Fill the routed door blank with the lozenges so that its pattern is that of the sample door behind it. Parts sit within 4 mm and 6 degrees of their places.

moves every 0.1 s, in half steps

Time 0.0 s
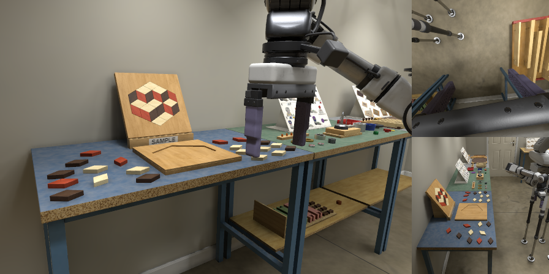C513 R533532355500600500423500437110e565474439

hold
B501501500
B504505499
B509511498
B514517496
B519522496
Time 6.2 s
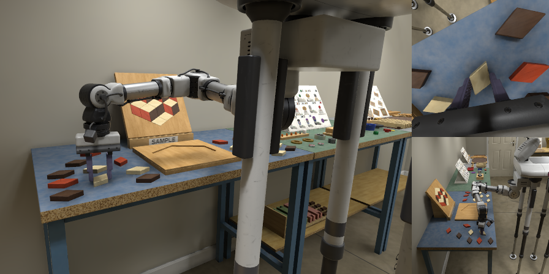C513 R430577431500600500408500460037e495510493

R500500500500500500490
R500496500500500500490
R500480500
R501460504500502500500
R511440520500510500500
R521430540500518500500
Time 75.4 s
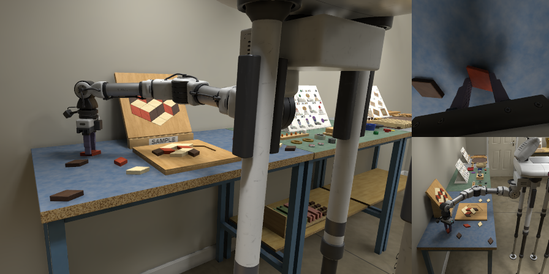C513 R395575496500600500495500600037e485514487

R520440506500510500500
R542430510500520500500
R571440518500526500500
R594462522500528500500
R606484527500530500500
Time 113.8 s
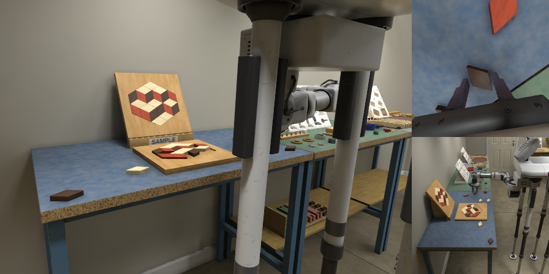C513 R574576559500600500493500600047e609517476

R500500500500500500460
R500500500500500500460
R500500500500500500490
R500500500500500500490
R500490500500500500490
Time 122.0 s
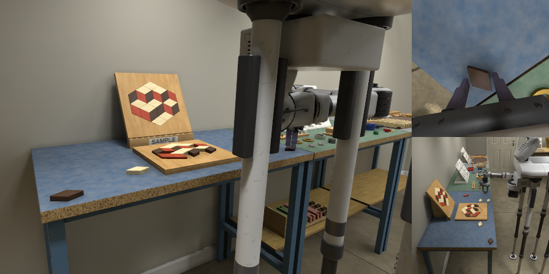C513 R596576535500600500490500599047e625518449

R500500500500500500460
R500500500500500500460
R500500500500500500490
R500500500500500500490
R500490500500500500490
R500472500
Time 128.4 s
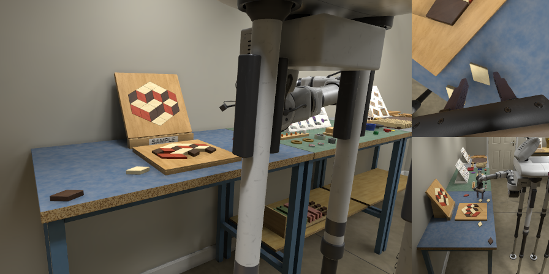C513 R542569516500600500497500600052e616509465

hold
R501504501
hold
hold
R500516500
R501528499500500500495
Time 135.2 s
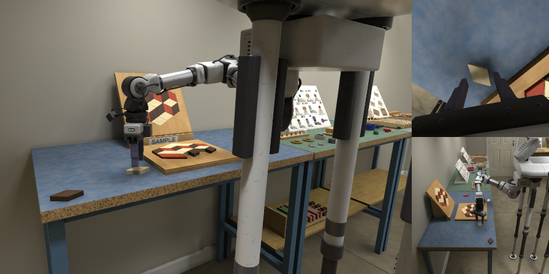C513 R451571452500600500500500600052e525496501

R500500500
hold
R500504500
R500516500
R499530501500502500495e498520507
R499530501
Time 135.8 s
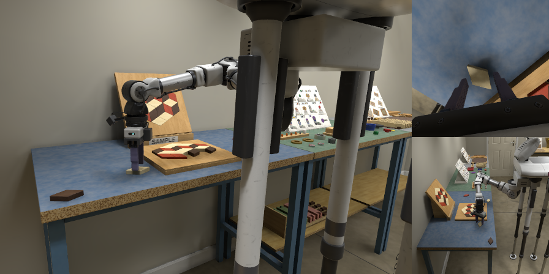C513 R451575453500600500501500600052e525498502

R500520500
R500510500
hold
hold
R500500500500500500460
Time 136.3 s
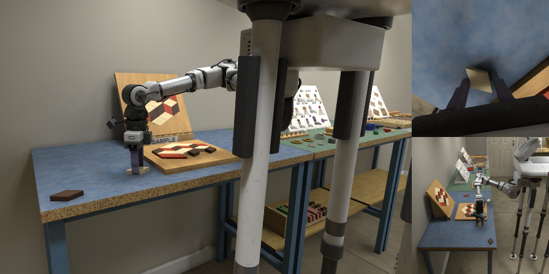C513 R451577453500600500501500600040e524500502

R500498500500500500460
R500500500500500500490
R500500500500500500490
R500498500500500500490
R500480500
R503460503
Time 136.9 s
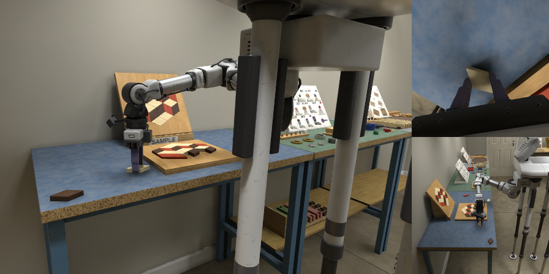C513 R451574453500600500501500600037e525499502

R518438513500498500500
R537428528
R560440548500498500500
R580464563499496499500
R589486570499496499500
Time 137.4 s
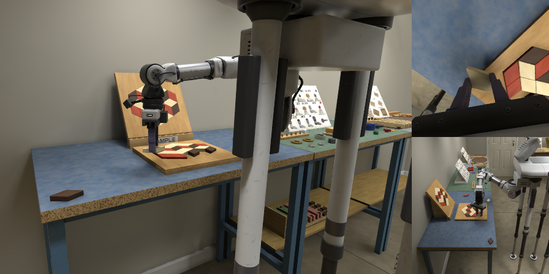C513 R464561463500600500498500600037e543493502

R592496573
R592498573501498499500
R592500573501496499500
R592502573
R591506572500496500500
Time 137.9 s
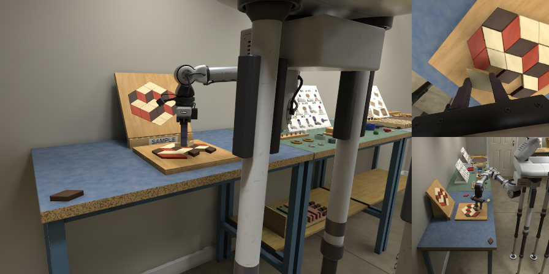C513 R488561481500600500496500600037e574497497

R586512567
R576522558e581534464
R553532543500498497500
R530536524
R512526510
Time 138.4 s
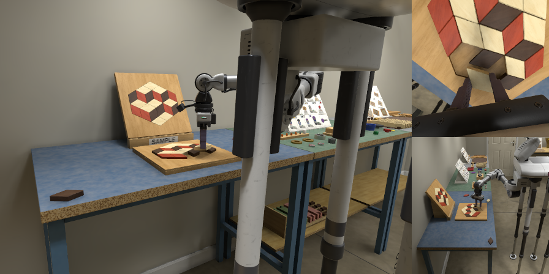C513 R502568492500600500494500600037e592504489

hold
hold
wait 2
R497504500
R496508498
R496512498
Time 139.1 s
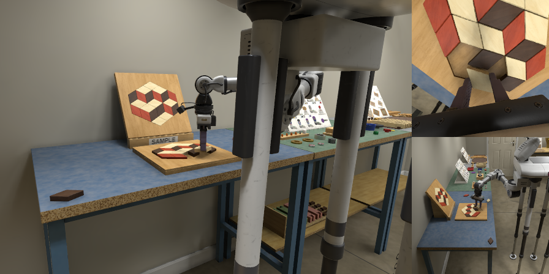C513 R502569492500600500494500600037e591505489

R499514499
R500512500
R501510501
hold
R500508500500500500500
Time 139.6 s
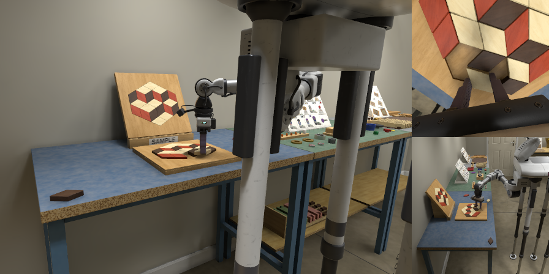C513 R501572492500600500494500600037e591506490

hold
R500498500
hold
R500500500500500500514
R500500500500500500506
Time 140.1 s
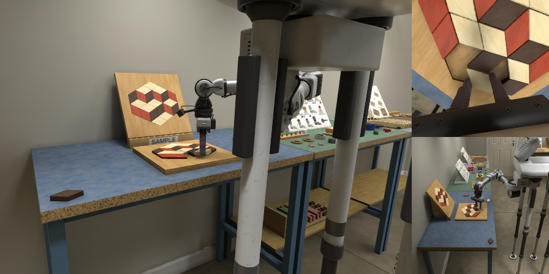C513 R501572492500600500494500600037e591506490

hold
hold
hold
hold
hold
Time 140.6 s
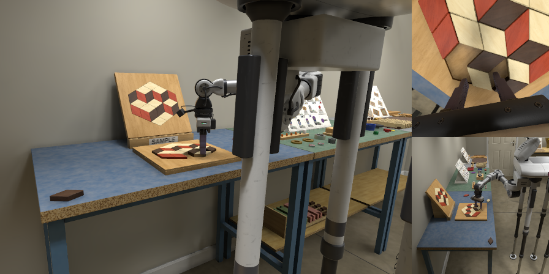C513 R501572492500600500494500600051e591506490

hold
hold
hold
R500490500
R500472500
R509458516500500500509
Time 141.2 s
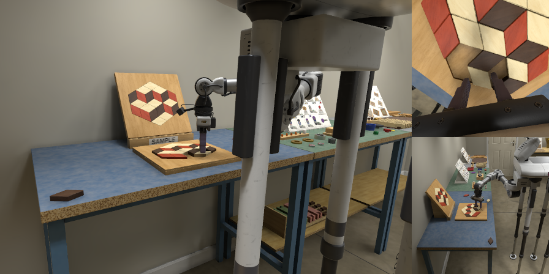C513 R501569492500600500494500600043e592505489

R526456546
R542466575
R553482593
R557494600
R557500603
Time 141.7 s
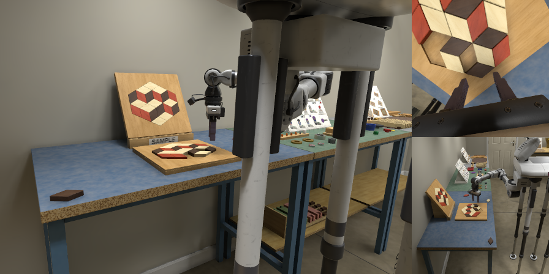C513 R511562511500600499494501600052e598504484

R557500603
R555500601
R557498603
R557500603
R557500603
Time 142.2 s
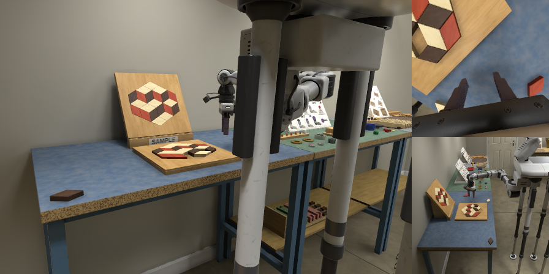C513 R526562536500600499494501600052e599507484

R555500601
R555500601
R555504601503502500500
R553512598
R547522590
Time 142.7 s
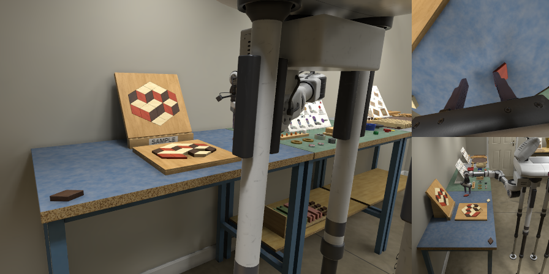C513 R540563562500600499494501600052e593509489

R537534569
R521542543
R509534522
R502518509
hold
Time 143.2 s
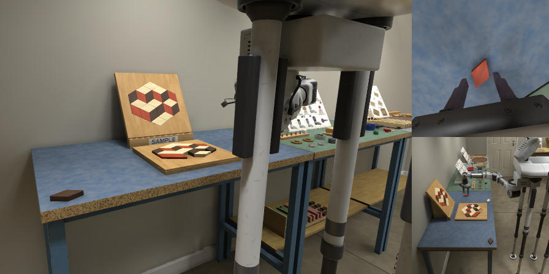C513 R546571572500600500494500600052e589513492

hold
hold
hold
R500514500
R500528500500498500495
R500530500
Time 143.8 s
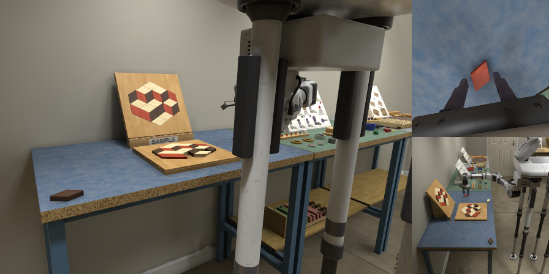C513 R546574572500600500494500600052e589515492

R501518501
R500508500
R500504500
hold
R500500500500500500460
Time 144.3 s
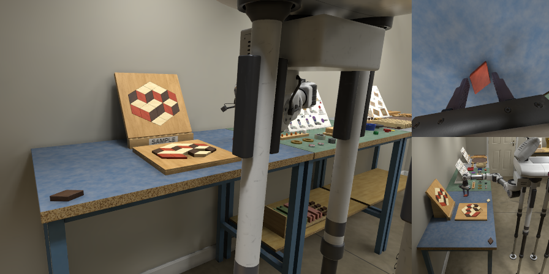C513 R546576572500600500493500600040e589516493

R500500500500500500460
R500500500500500500490
R500500500500500500490
R500496500500500500490
R500480500
R497460497
R489440483
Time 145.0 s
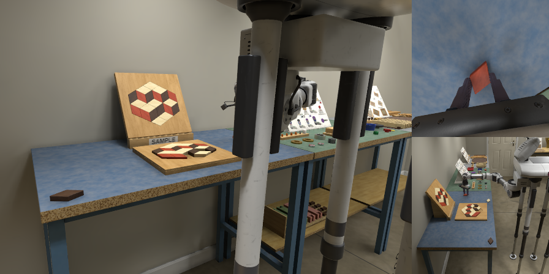C513 R546572572500600500494500600037e589514492

R477432464
R461444438
R449464419
R443484409
R441494407e522496482
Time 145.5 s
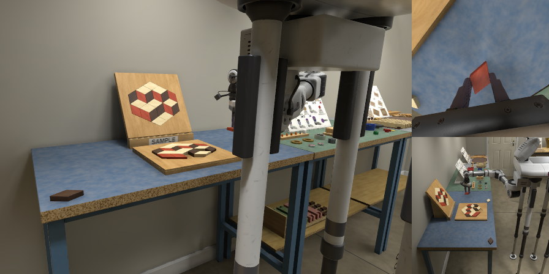C513 R536561556501600501494499600037e595507487

R439500407e516502488
R439502407
R439502407
R440502406
R440500406
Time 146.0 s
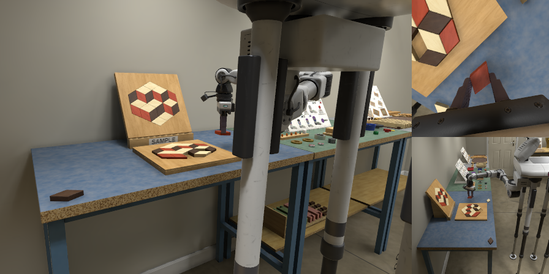C513 R521561533500600501494499600037e598506485

R440500406
R440502406
R440506408
R444514416
R453522426
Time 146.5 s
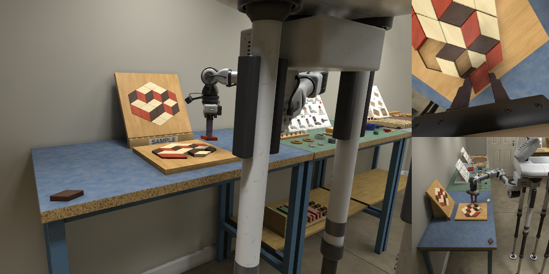C513 R506562510500600501494499600037e594503487

R468530448
R480532469
R491522487
hold
hold
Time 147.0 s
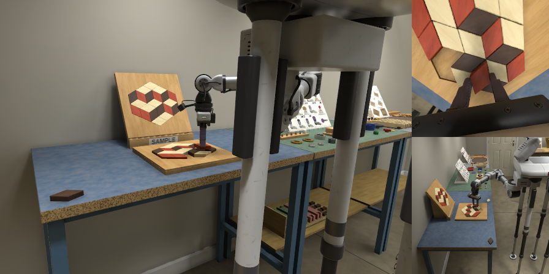C513 R501568502500600500494500600037e591505490

hold
R500508503
R500514503
R500518500
R500516500
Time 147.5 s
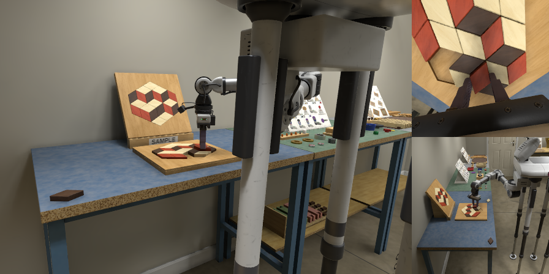C513 R501570502500600500493500600037e591506490

R500512500
R500510500
R500504500
hold
hold
R500500500500500500514
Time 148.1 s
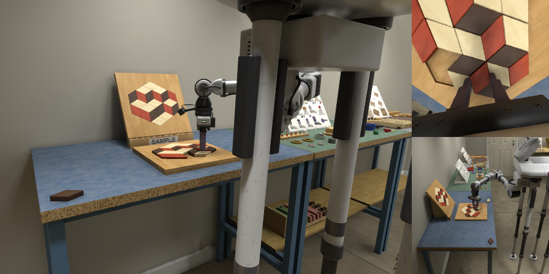C513 R501572502500600500494500600037e591507490

R500500500500500500506
hold
hold
R500490500
R500472500
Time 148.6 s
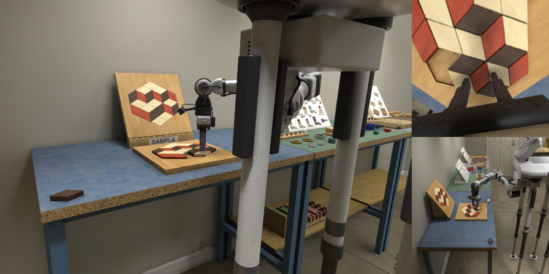C513 R501570502500600500494500600043e591507490

R517458498500492500509
R544458495500476500500
R570468493500464500500
R584482491499460499500
R590492491499460499500
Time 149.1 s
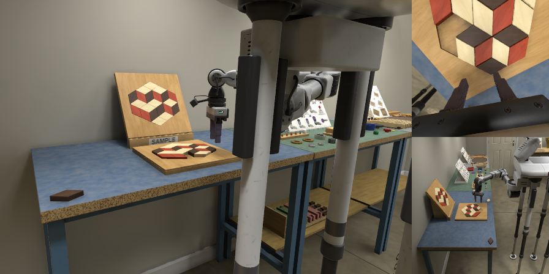C513 R515562501500600500470500595052e602505481

R591498489499460499500
R591500489500460500500
R590500491500460500500
R591502492500460500500
R591504492499460499500
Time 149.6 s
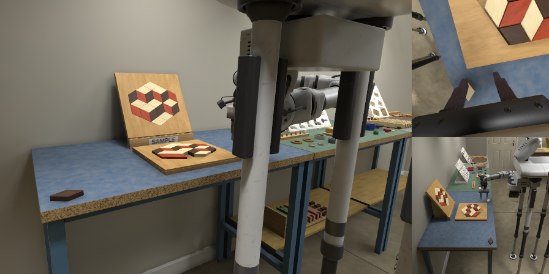C513 R538562498499600500439499579052e619511462

R590512491500460497500
R584522491500460497500
R568532491500466500500
R545540496500474500500
R521534499500482500500
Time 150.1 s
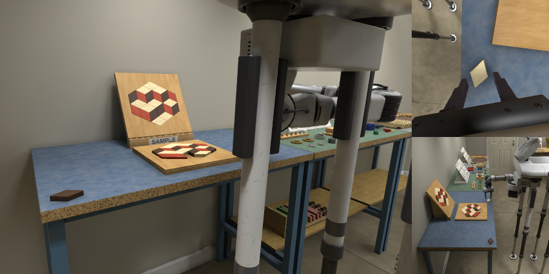C513 R555570497499600500419499558052e627519443

R507518499
hold
hold
hold
R500516500
R500532500499502499495
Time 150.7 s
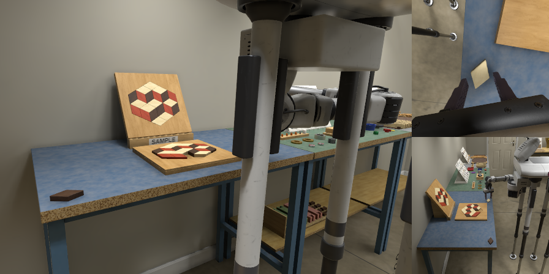C513 R555572496500600500417500556052e628521442

R499534499
R499520501
R500508500
hold
hold
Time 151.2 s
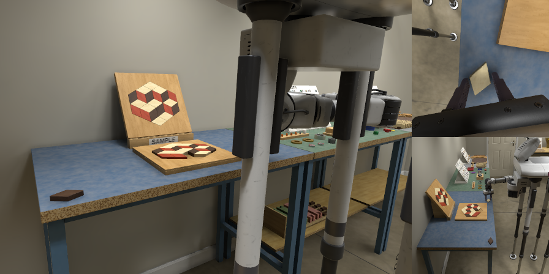C513 R555576496500600500418500557047e628523443

R500500500500500500460
R500500500500500500460
R500500500500500500490
R500500500500500500490
R500498500500500500490
R500480500
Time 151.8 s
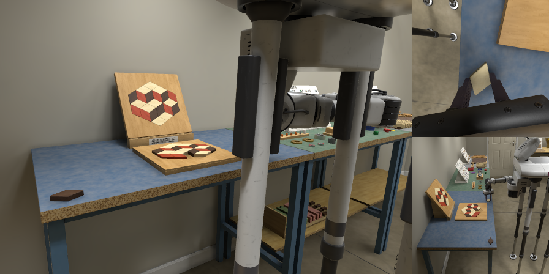C513 R555576496500600500418500557037e628523443

R496460498
R480440496501498501500
R459432491500494500500e486468538
R431442485500494500500
R409464478500494500500
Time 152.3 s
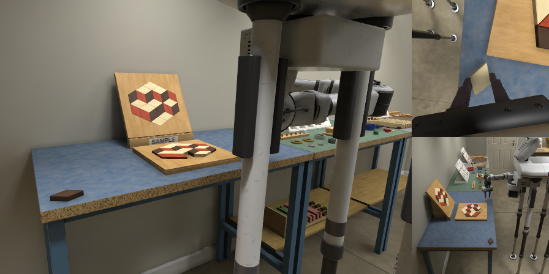C513 R545562494500600500416500554037e625516450

R396484473500494500500
R391494473500492500500
R391500473499492501500
R392500474499492501500
R392502474500494503500
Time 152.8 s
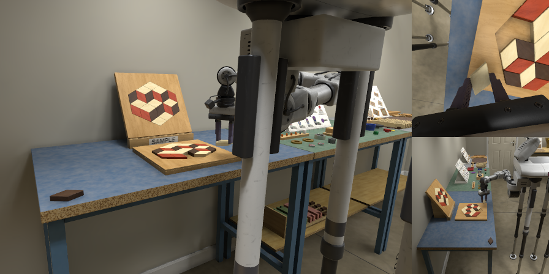C513 R518561487501600500413501549037e610509474

R394506473501494501500
R402516476500494500500
R416524480500494500500
R441532486500494503500
R466532493
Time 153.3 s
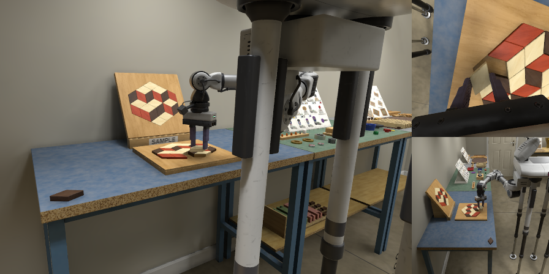C513 R498566482500600500410500544037e588506492

R487522498
R496508498500500500500
R500502500
hold
hold
R500506500
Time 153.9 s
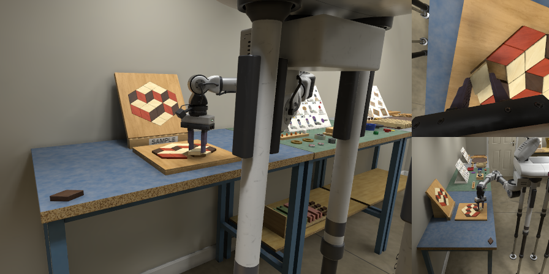C513 R497568482500600500410500544037e586508493

R500512500
R500518500
R500518500
R500516500
R500514500
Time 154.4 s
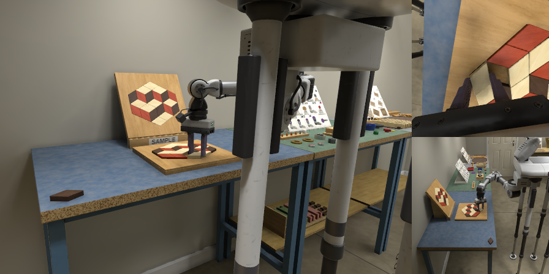C513 R497572482500600500410500544037e586510494

hold
hold
hold
R500500500500500500514
R500500500500500500506
hold
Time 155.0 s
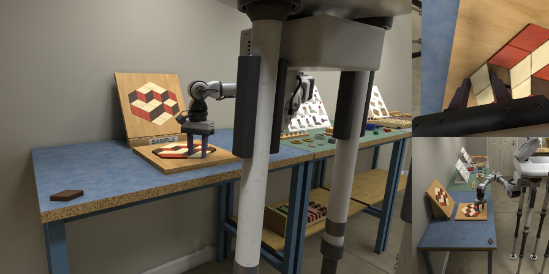C513 R497573482500600500410500544050e586510494

hold
hold
hold
R500498500
R500482500
R497462497500500500509
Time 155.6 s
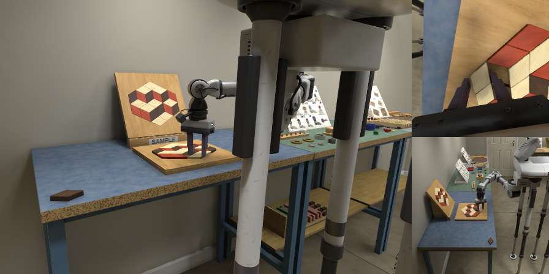C513 R497571482500600500410500544043e586510493

R480450478
R456452456
R435468435
R425484425500502500500
R421494420
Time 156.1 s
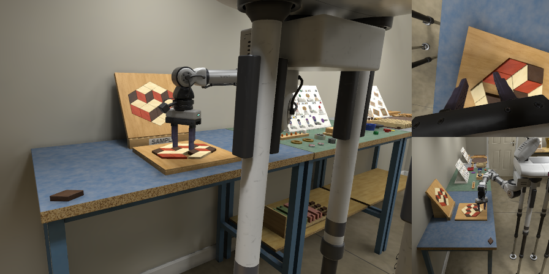C513 R483562469500600501411500545052e571502499

R420498419
R420500419499502501500
R420500419
R421500420e370492500
R420500419
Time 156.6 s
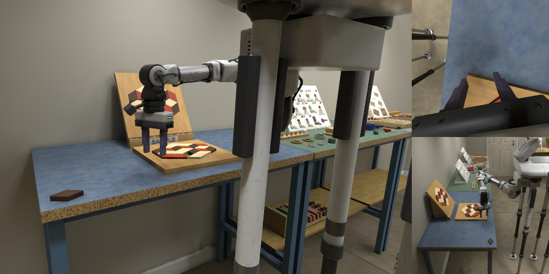C513 R463562448500600500411500546052e538497503

R420500419499502501500
R421500420
R421498420
R421500420
R420500419500502500500
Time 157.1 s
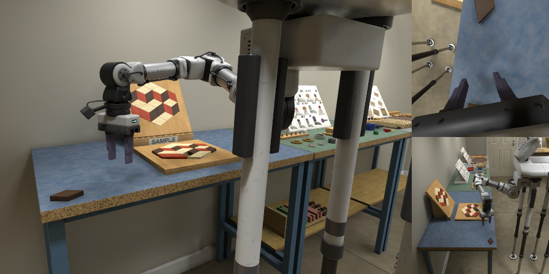C513 R443562428500600500412500547052e507495495

R421500420
R423502419
R422506422
R428518428
R437528438499502501500
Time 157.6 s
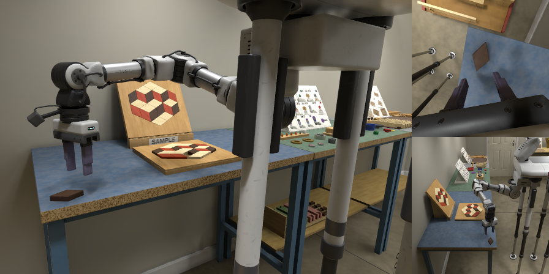C513 R424565409501600501412501548052e482496480

R458538457
R477538478
R492526494
hold
hold
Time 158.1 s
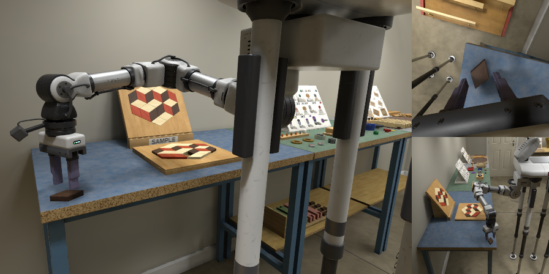C513 R419571405501600500412500548052e475500474

hold
R500514500
R500528500500500500495
R501530499
R500520500
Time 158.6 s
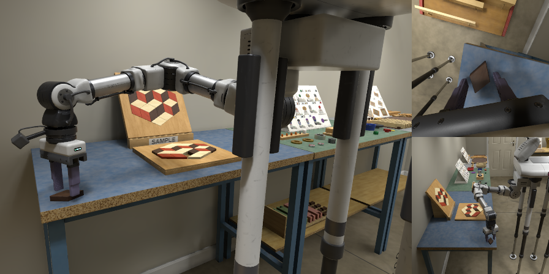C513 R419575405500600500412500548048e475502475

hold
hold
hold
R501500501500500500460
R501500501500500500460
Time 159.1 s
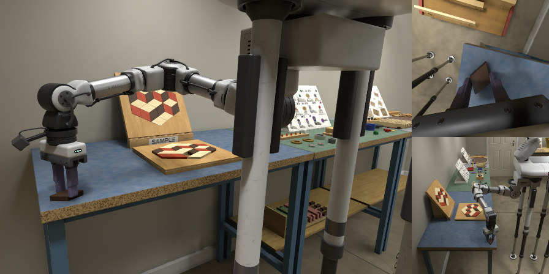C513 R420576405500600500412500548037e475503475

R500500500500500500490
R500500500500500500490
R500490500500500500490
R500472500
R508448509500492500500
R524430529500480500500
